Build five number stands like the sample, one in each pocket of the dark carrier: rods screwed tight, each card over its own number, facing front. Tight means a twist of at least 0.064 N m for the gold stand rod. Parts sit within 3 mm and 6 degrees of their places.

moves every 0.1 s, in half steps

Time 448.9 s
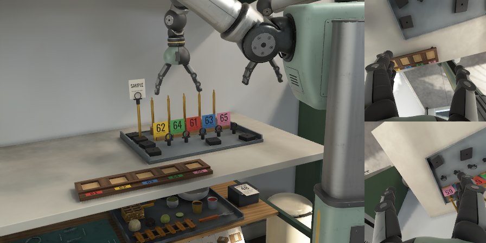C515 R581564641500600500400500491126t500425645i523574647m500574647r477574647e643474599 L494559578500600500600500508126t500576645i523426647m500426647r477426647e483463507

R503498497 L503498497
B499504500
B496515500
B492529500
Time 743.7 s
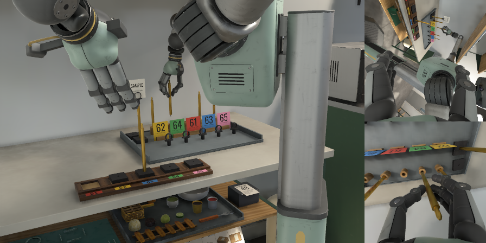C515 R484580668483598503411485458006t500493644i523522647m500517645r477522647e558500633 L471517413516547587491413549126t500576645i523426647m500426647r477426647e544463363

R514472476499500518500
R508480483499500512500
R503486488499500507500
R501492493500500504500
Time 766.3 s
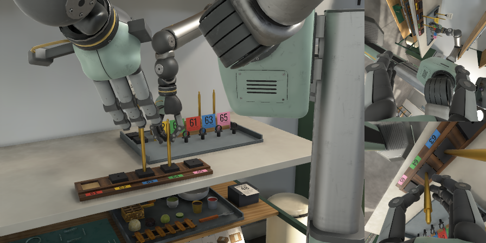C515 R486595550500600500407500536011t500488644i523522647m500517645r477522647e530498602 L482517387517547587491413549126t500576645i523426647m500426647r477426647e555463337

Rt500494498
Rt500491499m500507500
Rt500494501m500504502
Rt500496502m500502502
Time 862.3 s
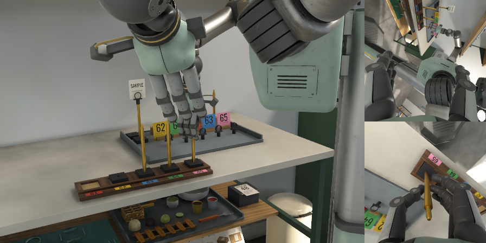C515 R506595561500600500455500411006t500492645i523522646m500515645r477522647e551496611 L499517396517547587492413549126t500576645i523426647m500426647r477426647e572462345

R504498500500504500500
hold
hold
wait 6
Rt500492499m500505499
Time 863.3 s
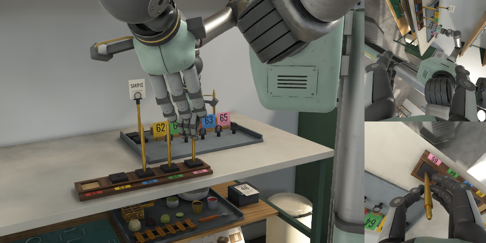C515 R506595561500600500454500411006t500492644i523522646m500516645r477522647e551496611 L499517396517547587492413549126t500576645i523426647m500426647r477426647e572462345

Rt500494498
Rt500494498
Rt500491499m500506500
Rt500493501m500505501
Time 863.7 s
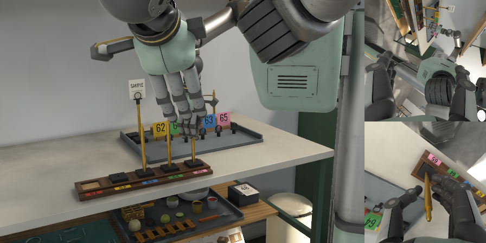C515 R506595561500600500454500411020t500484643i523522646m500522644r477522647e551496611 L499517396517547587492413549126t500576645i523426647m500426647r477426647e572462345

R500500500t500495502m500502502
Rt500498502
Rm500499502
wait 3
R504498498
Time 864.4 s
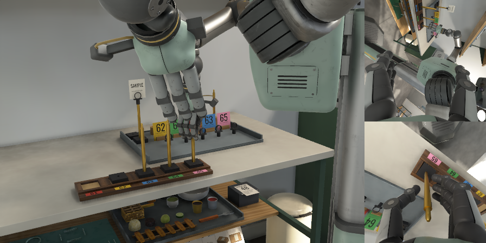C515 R506595561500600500454500411025t500480645i523522646m500523647r477522647e551496611 L499517396517547587492413549126t500576645i523426647m500426647r477426647e572462345

R505500498
R504500498
hold
hold
Rt500509500m500492499
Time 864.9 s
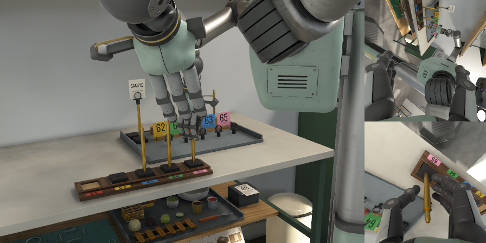C515 R506595560500600500454500411024t500480645i523522646m500523647r477522647e551496611 L499517396517547587492413549126t500576645i523426647m500426647r477426647e572462345

Rm500489497
Rt500509500m500489496
Rm500489496
Rm500490496
Rt500505500m500490496
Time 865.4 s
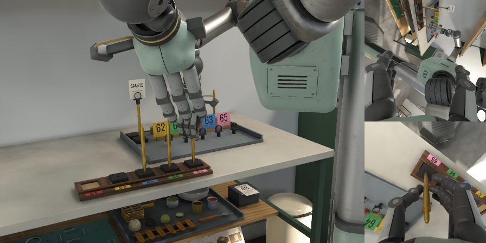C515 R506595560500600500454500411008t500488646i523522646m500514644r477522647e551496611 L499517396517547587492413549126t500576645i523426647m500426647r477426647e572462345

Rt500507499
Rt500509498
Rt500510496m500490496
Rt500510495
Rt500510494
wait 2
R502500499
R502502499
R502502499
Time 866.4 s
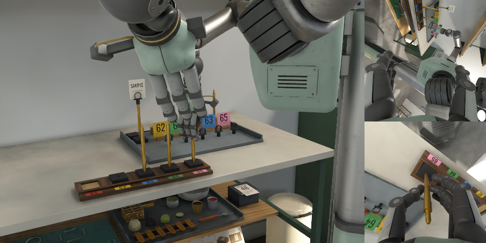C515 R506596560500600500454500411007t500490645i523522646m500515645r477522647e551496611 L499517396517547587492413549126t500576645i523426647m500426647r477426647e572462345

R502504499
R502506499
R502508499
hold
Rt500500501
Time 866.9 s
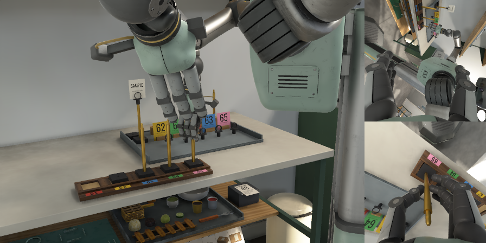C515 R506596560499600500454500411007t500491644i523522646m500515644r477522647e551496611 L499517396517547587492413549126t500576645i523426647m500426647r477426647e571462345

Rt500499502
R502508499t500500502
Rt500503501
Rt500507499
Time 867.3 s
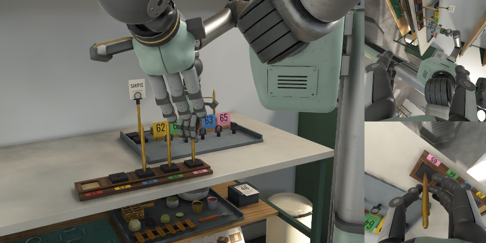C515 R506597560500600500454500411008t500487647i523522646m500512643r477522647e550497611 L499517395517547587492413549126t500576645i523426647m500426647r477426647e571462345

Rt500510496
hold
hold
Rt500504496
Rt500493498m500505499
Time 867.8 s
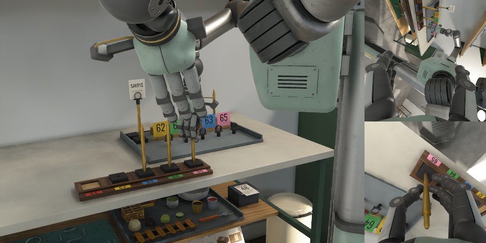C515 R506597560500600500454500411007t500488646i523522646m500513643r477522647e550497611 L499517396517547587492413549126t500576645i523426647m500426647r477426647e572462345

Rt500494498
Rt500494498
Rt500491500m500506499
Rt500495501m500507502
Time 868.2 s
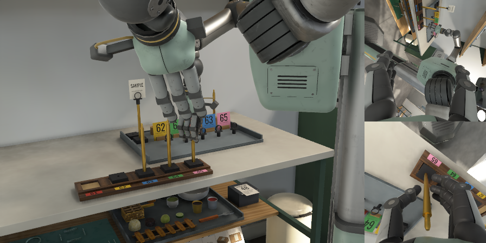C515 R506597560500600500454500411019t500481644i523522646m500518642r477522647e550497611 L499517396517547587492413549126t500576645i523426647m500426647r477426647e572462345

Rt500498501m500504502
R502498499t500501501m500500502
Rt500502500m500499502
Rm500500502
Rm500501502
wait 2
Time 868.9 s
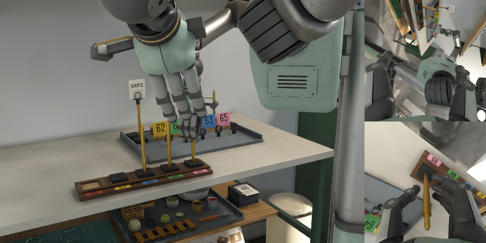C515 R506597560500600500454500411025t500480645i523522646m500523647r477522647e550497611 L499517396517547587492413549126t500576645i523426647m500426647r477426647e572462345

R502498499500484500500
R501496497500466500500
R501494497500452500500
R502494499500442500500
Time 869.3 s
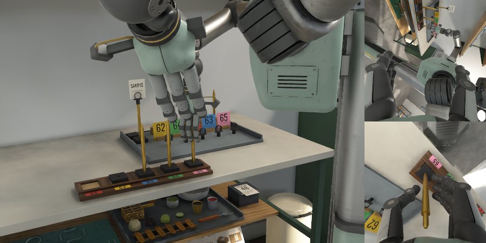C515 R506597560500600500474500403025t500480645i523522646m500523647r477522647e550497610 L499517396517547587492413549126t500576645i523426647m500426647r477426647e572462345

R501494502500438500500e500490500
R501494502500438500500
R502494499500438500500
R502494499500440500500
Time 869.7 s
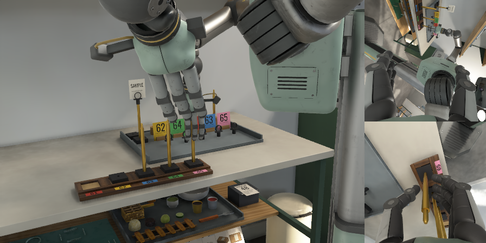C515 R506595560500600500520500402025t500480645i523522646m500523647r477522647e550495610 L499517396517547587492413549126t500576645i523426647m500426647r477426647e572463345

R502496499500452500500
R503496501500468500500
R503498501500482500500
hold
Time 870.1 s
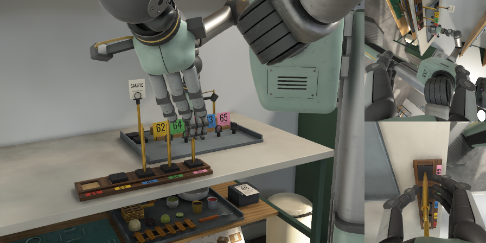C515 R506595560500600500545500411025t500480645i523522646m500523647r477522647e550495610 L499517396517547587492413549126t500576645i523426647m500426647r477426647e572463345

hold
hold
Rt500498501i500505501m500502501r500505501
Rt500485504i500519503m500515503r500519503
Rt500468505i500545502m500530503r500545502
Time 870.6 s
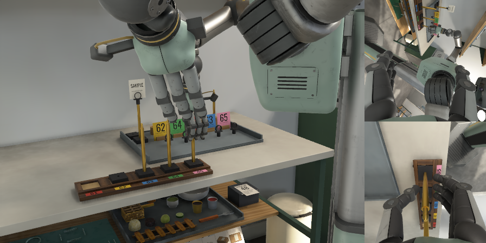C515 R506595560500600500545500411032t500477646i523528648m500527648r477528648e549495610 L499517396517547587492413549126t500576645i523426647m500426647r477426647e572463345

Rt500454501i500567487m500543500r500567487
Rt500456496i500559480r500559480
Rt500471495m500523496
Ri500515489
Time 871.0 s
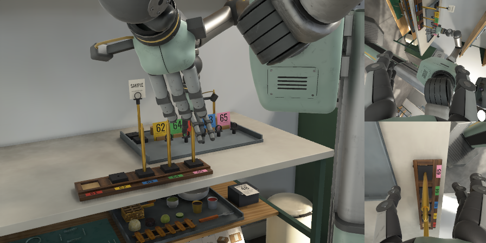C515 R506595560500600500545500411120t500431647i523596634m500569648r477596634e549495610 L499517396517547587492413549126t500576645i523426647m500426647r477426647e572463345

Rt500493497i500506495r500507495
hold
Rt500501499m500497500
R504498500t500504500m500496500
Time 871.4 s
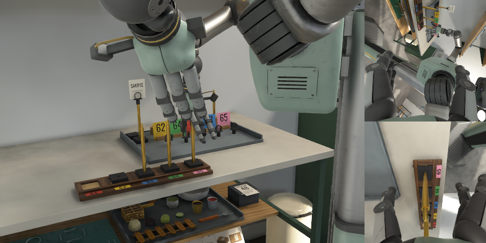C515 R506595560500600500545500411126t500426645i523602629m500573647r477603629e549495610 L499517396517547587492413549126t500576645i523426647m500426647r477426647e572463345

Rt500505500m500496500
Rt500504500m500497500
Rt500503499m500496499
Rt500503499
Rt500503500m500496500
Rt500503500m500495500
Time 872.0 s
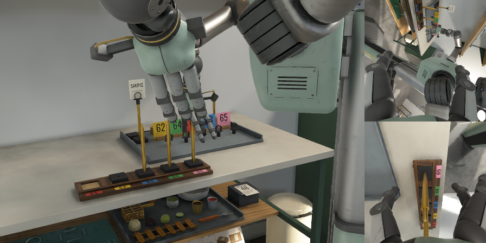C515 R506595560500600500545500411113t500434645i523602629m500564647r477603629e550495610 L499517396517547587492413549126t500576645i523426647m500426647r477426647e572463345

Rt500503500m500495500
Rt500503500m500495500
Rt500503500m500495500
Rt500503500m500495500
Rt500503500m500495500
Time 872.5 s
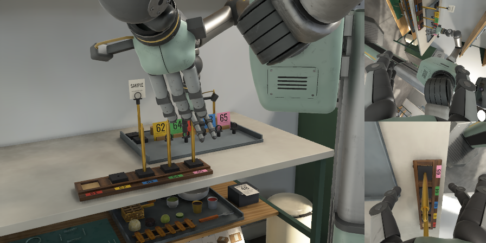C515 R506595560500600500545500411101t500438645i523602629m500557647r477603629e550495610 L499517396517547587492413549126t500576645i523426647m500426647r477426647e572463345

Rt500503500m500495500
Rt500504500m500495500
Rt500504500m500495500
Rt500504500m500495500
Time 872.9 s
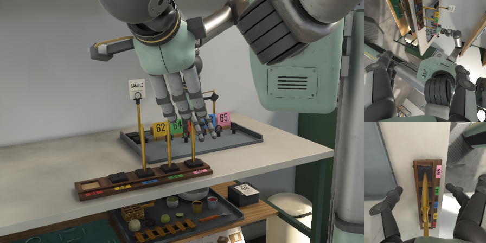C515 R506595560500600500545500411092t500442645i523602629m500551647r477603629e550495610 L499517396517547587492413549126t500576645i523426647m500426647r477426647e572463345

Rt500504500m500495500
Rt500504500m500495500
Rt500504500m500495500
Rt500504500m500495500
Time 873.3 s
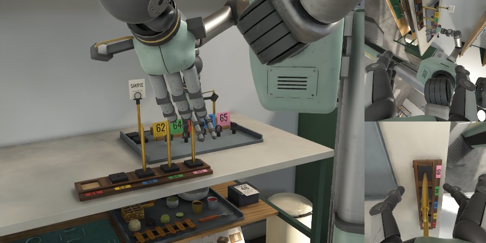C515 R506595560500600500545500411082t500445645i523602629m500545647r477603629e550495610 L499517396517547587492413549126t500576645i523426647m500426647r477426647e572463345

Rt500505500m500495500
Rt500505500m500495500
Rt500505500m500495500
Rt500505500m500495500
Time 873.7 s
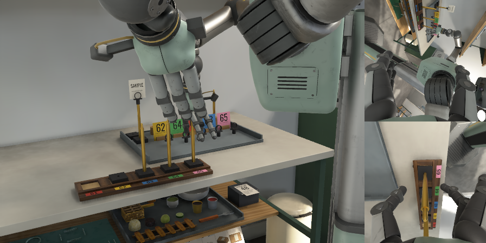C515 R506595560500600500545500411072t500450645i523602629m500540647r477603629e550495610 L499517396517547587492413549126t500576645i523426647m500426647r477426647e572463345

Rt500504500m500495500
Rt500504500m500495500
Rt500504500m500495500
Rt500504500m500495500
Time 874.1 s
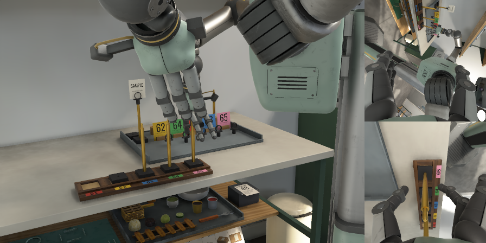C515 R506595560500600500545500411062t500455645i523602629m500534647r477603629e550495610 L499517396517547587492413549126t500576645i523426647m500426647r477426647e572463345

Rt500504500m500495500
Rt500505500m500495500
Rm500495500
Rt500505500m500495500
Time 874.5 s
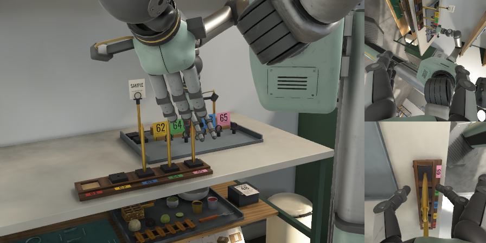C515 R506595560500600500545500411052t500459645i523602629m500528647r477603629e550495610 L499517396517547587492413549126t500576645i523426647m500426647r477426647e572463345

Rt500505500m500495500
Rt500505500m500495500
Rt500505500m500495500
Rt500505500m500495500
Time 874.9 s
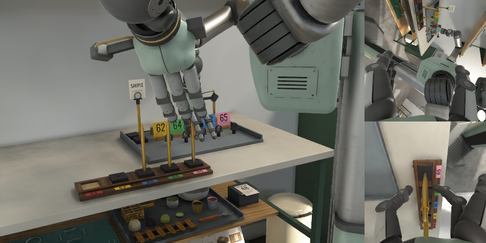C515 R506595560500600500545500411041t500464645i523602629m500523647r477603629e550495610 L499517396517547587492413549126t500576645i523426647m500426647r477426647e572463345

Rt500505500m500495500
Rt500505500m500495500
Rt500506500m500495500
Rt500506500m500495500
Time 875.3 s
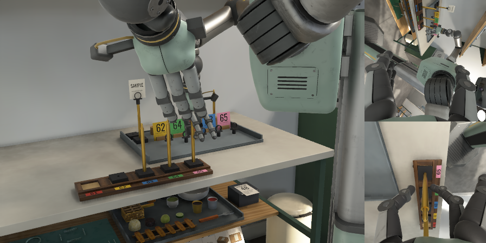C515 R506595560500600500545500411030t500470645i523602629m500517647r477603629e550495610 L499517396517547587492413549126t500576645i523426647m500426647r477426647e572463345

Rt500506500m500495500
Rt500506500m500495500
Rt500506500m500495500
Rt500506500m500495500
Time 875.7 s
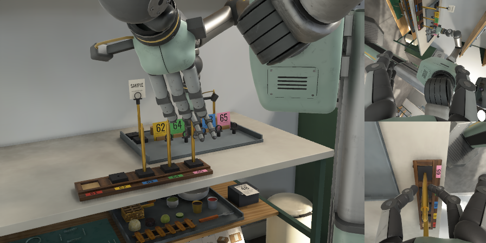C515 R506595560500600500545500411018t500476645i523602629m500512647r477603629e550495610 L499517396517547587492413549126t500576645i523426647m500426647r477426647e572463345

Rt500506500m500500499
Rt500506500
Rt500506500
Rt500506500
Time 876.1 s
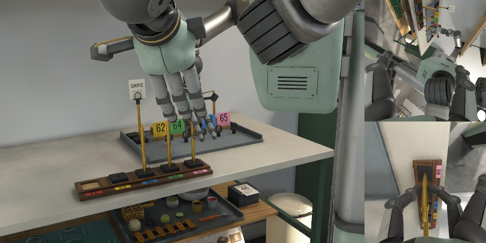C515 R506595560500600500545500411012t500483645i523602629m500513646r477603629e550495610 L499517396517547587492413549126t500576645i523426647m500426647r477426647e572463345

Rt500506500
Rt500506500
Rt500506497i500499501m500490496r500499501
Rt500517491i500495504m500472486r500496503
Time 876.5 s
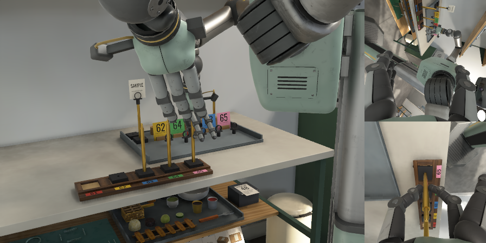C515 R506595560500600500545500411007t500487645i523602630m500512646r477602629e550495610 L499517396517547587492413549126t500576645i523426647m500426647r477426647e572463345

Rt500527483i500494505m500459472r500494505
Rt500530481i500494505m500457468r500494505
Rt500530481i500494505r500494505
Rt500529482i500493505r500494505
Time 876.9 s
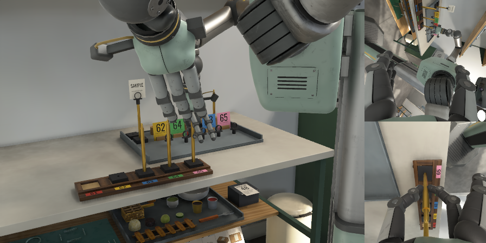C515 R506595560500600500545500411005t500489644i523595636m500511646r477595636e550495610 L499517396517547587492413549126t500576645i523426647m500426647r477426647e572463345

Ri500493505r500493505
Ri500493504r500494504
Ri500493504
Ri500493504r500496502
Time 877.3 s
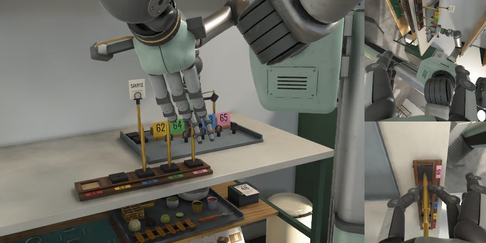C515 R506595560500600500545500411005t500489644i523586641m500511646r477588640e550495610 L499517396517547587492413549126t500576645i523426647m500426647r477426647e572463345

Ri500493504r500496502
Rr500496502
Rm500457468r500495502
hold
Ri500499500r500495502
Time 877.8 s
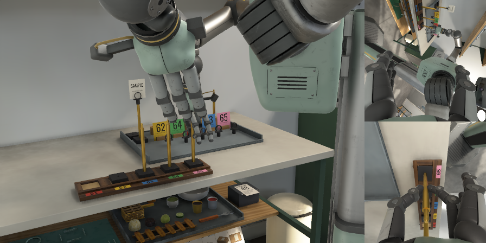C515 R506595560500600500545500411005t500489644i523580645m500511646r477581644e550495610 L499517396517547587492413549126t500576645i523426647m500426647r477426647e572463345

hold
hold
Ri500498501r500498501
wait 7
R503498501501510502500e503494501
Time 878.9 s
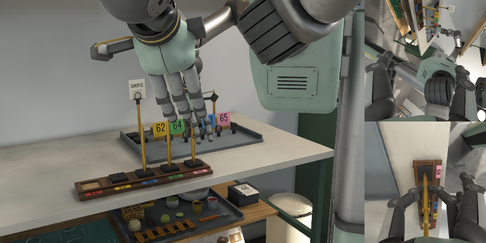C515 R506595560500600500545500411004t500489644i523577646m500511646r477578645e550495610 L499517396517547587492413549126t500576645i523426647m500426647r477426647e572463345

R503498501501522502500
R502496499500532500500
R502498499500536500500
R503498501500530500500
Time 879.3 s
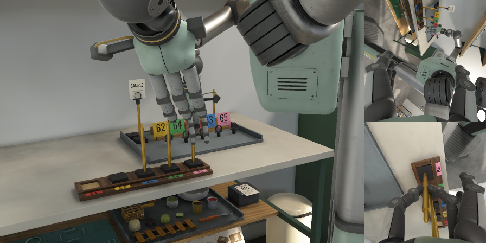C515 R506595560500600500523500403005t500489644i523577646m500511646r477578645e550495610 L499517396517547587492413549126t500576645i523426647m500426647r477426647e572463345

R503498501500520500500
R502498499500512500500
hold
hold
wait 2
